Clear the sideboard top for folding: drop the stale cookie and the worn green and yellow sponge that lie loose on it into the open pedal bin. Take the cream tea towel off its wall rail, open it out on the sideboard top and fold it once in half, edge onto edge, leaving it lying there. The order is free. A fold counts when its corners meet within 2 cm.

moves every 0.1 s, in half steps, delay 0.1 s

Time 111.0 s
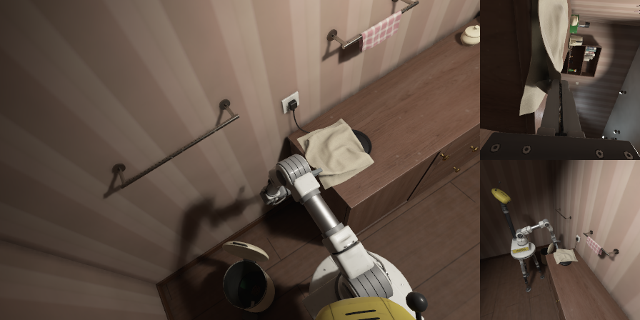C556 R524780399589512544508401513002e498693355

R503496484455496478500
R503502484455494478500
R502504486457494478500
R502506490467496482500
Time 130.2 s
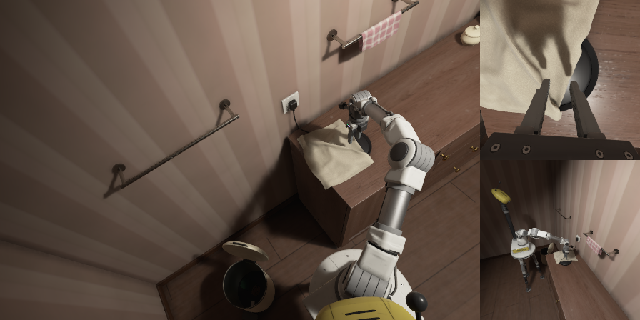C556 R563779432500600500589500547032e576687353

R502526513
R499528504
R500528502
R500524500
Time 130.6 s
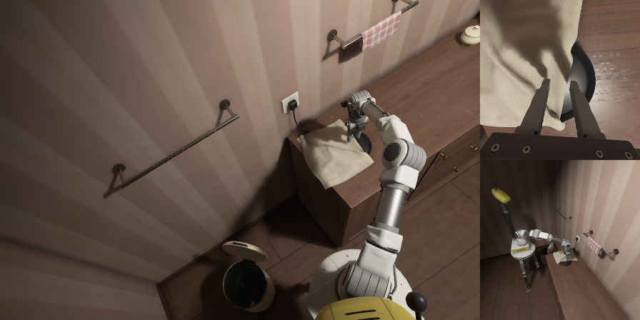C556 R564785436500600500593500536032e574693356

R500516498
R500506500
hold
hold
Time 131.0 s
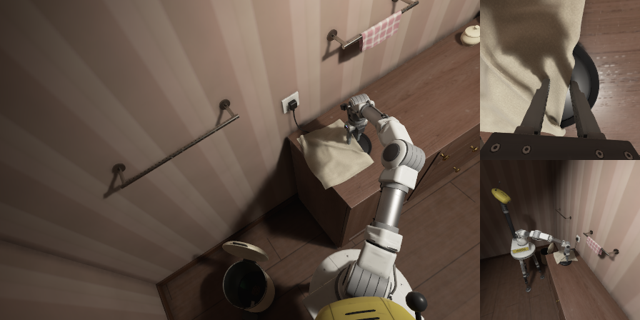C556 R564788435500600500593500536032e574693356

R500500500
hold
R500502500
hold
R500504500
R500506500
hold
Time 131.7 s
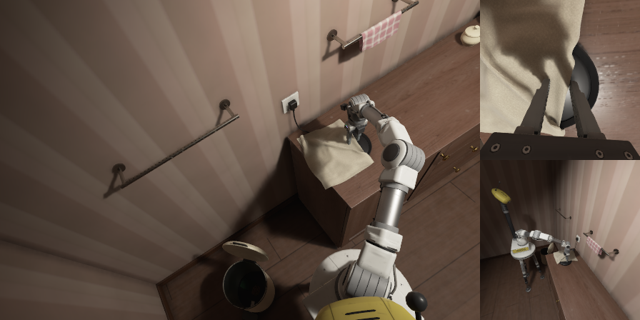C556 R564788436500600500593500536032e574694357

hold
R500504500500500500468
R500504498
hold
hold
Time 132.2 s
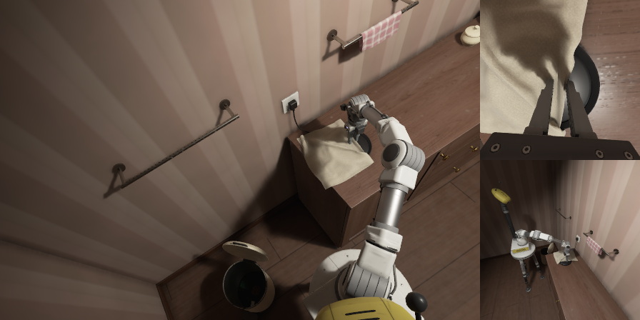C556 R564788435500600500593500536006e574694356

hold
hold
hold
R500504500
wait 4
R498500500
R500492500
R500482500
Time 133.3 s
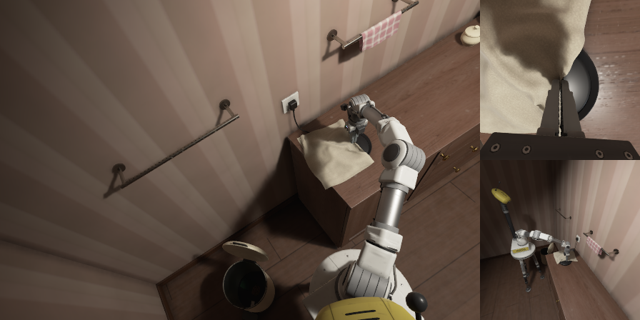C556 R564788436500600500593500536002e574694356

R504470501
R504472501
R502482500
hold
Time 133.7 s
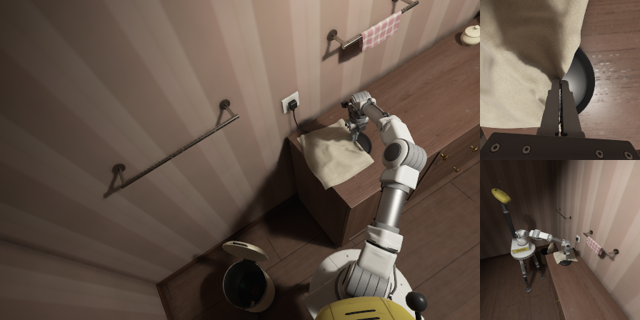C556 R564783436500600500593500536002e574691355

hold
hold
R509500504502500498500
R523500508505498495500
R540500515509498494500
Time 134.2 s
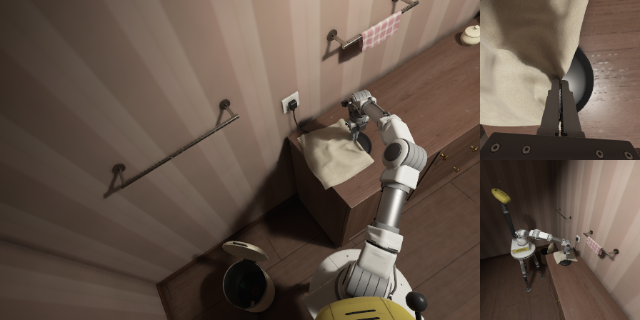C556 R565783436500600500593500536002e574691355

R553500520512498490500
R561500523512498490500
R563498525514498488500
R563500525514498488500
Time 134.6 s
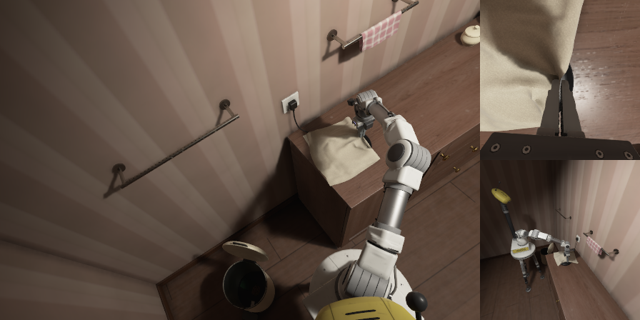C556 R576783440507599508592491537002e577691354

R561500525514496488500
R563502523514496488500
R563502523514498488500
R563504525514498490500
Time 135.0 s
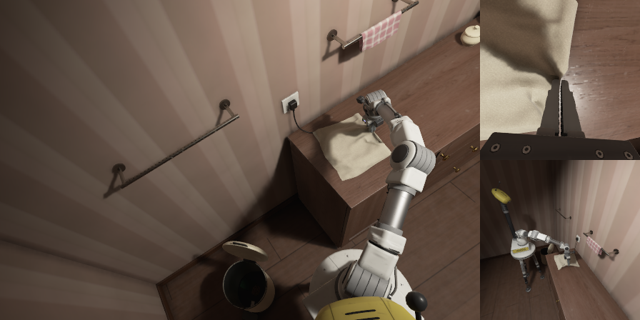C556 R589783445514597518590480538002e580692353

R564504528514498490500
R565504526514498488500
R565504524514498488500
R563506525514496488500
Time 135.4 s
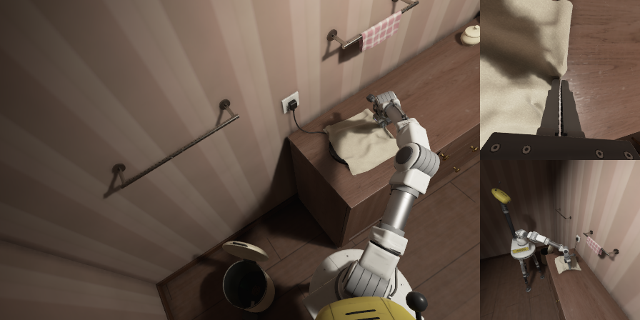C556 R601783450521594527588470537002e583695352

R565504526514496488500
R563502525514498488500
R565504524514498488500
R561506525514498488500
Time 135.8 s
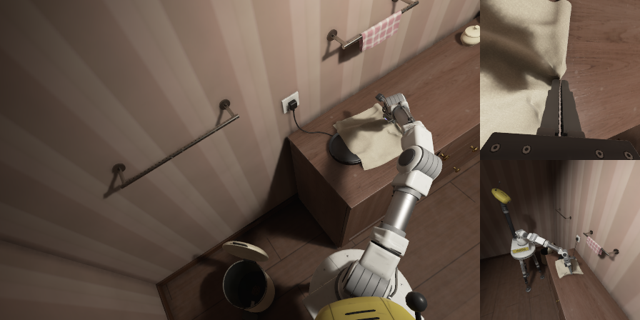C556 R614784455527589537585460535002e585700352

R557506524512498490500
R555508522512498490500
R555508522512498490500
R553508522512498490500
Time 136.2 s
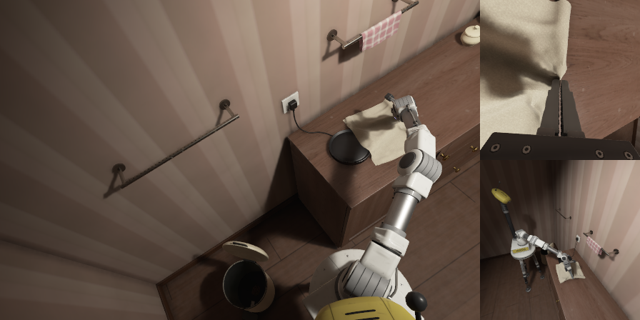C556 R626786460532584544581451533002e587706353

R549508521512498490500
R540506515510498492500
R527504511
R513502504502500498500
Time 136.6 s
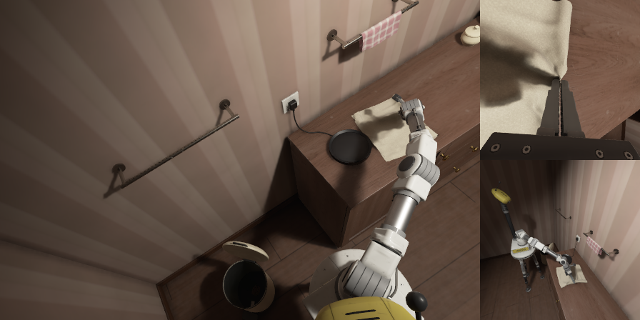C556 R635787463536578550577445530002e587713353

R504500503
hold
hold
hold
R500496500500500500528
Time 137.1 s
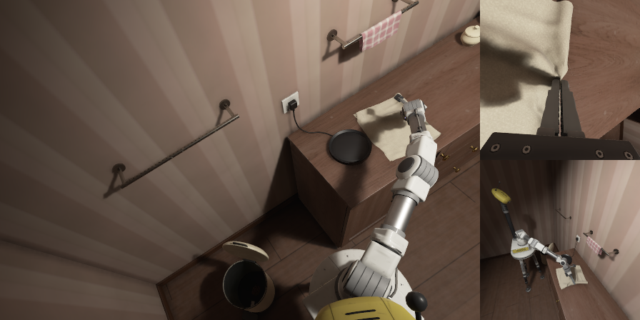C556 R636787464537578551577444530002e587713353

R498490500
R497476495
R494462491
R490452486
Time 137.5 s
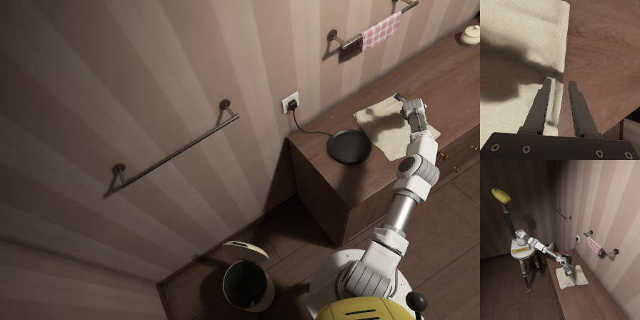C556 R635784463537578551577444530030e588709352

R485450483500500502500
R468448474500498510500
R449448465500498520500
R435448454499498530500e525422450
